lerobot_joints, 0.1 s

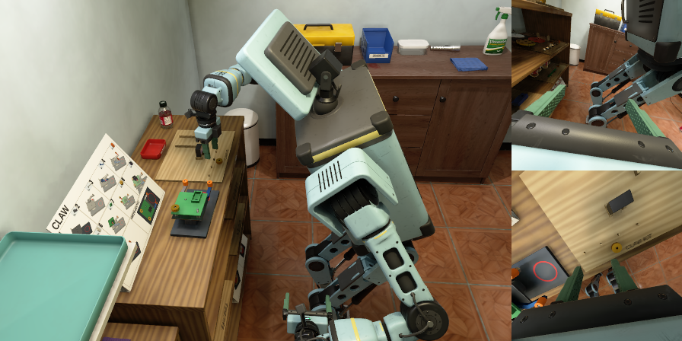R joints 121 43 -91 106 94 -92 -97, 491 -202 958, 0 -2 -100, -35 -94 2, 52. L joints -16 32 20 109 -70 96 -107, 166 287 752, -8 -96 -27, -100 8 1, 110. Torso joints 406. Base. Camera 260 990 1839, 5 -77 -63, -100 -2 -4
{"right_j1.pos": 121.3, "right_j2.pos": 43.4, "right_j3.pos": -90.9, "right_j4.pos": 106.4, "right_j5.pos": 93.5, "right_j6.pos": -92.1, "right_j7.pos": -96.7, "right_grip.pos": 47, "left_j1.pos": -15.7, "left_j2.pos": 32.0, "left_j3.pos": 20.0, "left_j4.pos": 108.9, "left_j5.pos": -69.7, "left_j6.pos": 96.1, "left_j7.pos": -107.4, "left_grip.pos": 100, "t1.pos": 405.8, "forward.pos": 0.0, "left.pos": 0.0, "turn_left.pos": 0.0}

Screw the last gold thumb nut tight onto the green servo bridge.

{"right_j1.pos": 120.8, "right_j2.pos": 48.1, "right_j3.pos": -90.4, "right_j4.pos": 108.7, "right_j5.pos": 93.2, "right_j6.pos": -92.4, "right_j7.pos": -120.1, "right_grip.pos": 50, "left_j1.pos": -15.7, "left_j2.pos": 32.1, "left_j3.pos": 20.1, "left_j4.pos": 109.0, "left_j5.pos": -69.7, "left_j6.pos": 96.1, "left_j7.pos": -107.3, "left_grip.pos": 100, "t1.pos": 405.6, "forward.pos": 0.0, "left.pos": 0.0, "turn_left.pos": 0.0}
